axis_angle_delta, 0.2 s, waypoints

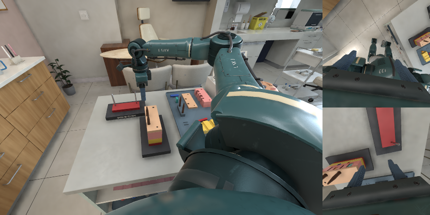R 474 -421 1032, 1 0 -100, 76 -65 1, 66. L 257 131 1387, 0 0 -100, 0 -100 0, 110. Base. Head -52 40. Camera 82 -67 1380, 47 -60 -64, -79 -62 0

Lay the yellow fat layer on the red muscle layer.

right position: -4.0 -1.6 0.0; rotation: 0.07 0.57 0.82 1.2
left rotation: 0.60 -0.80 0.03 0.1
base: 0.0 0.0 0.0
